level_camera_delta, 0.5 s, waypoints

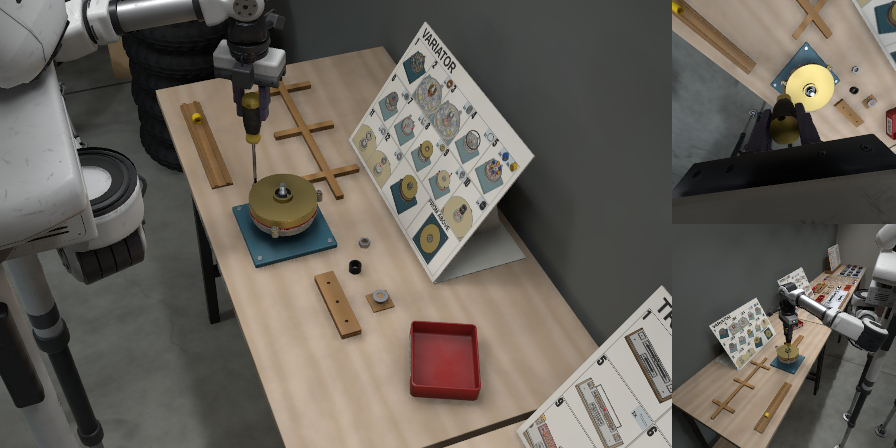R -122 895 1139, 0 100 0, 97 0 -26, 31. Base. Camera 1982, 2 72 70, 100 -3 0

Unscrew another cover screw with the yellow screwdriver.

R499505500501464500469 B500500500
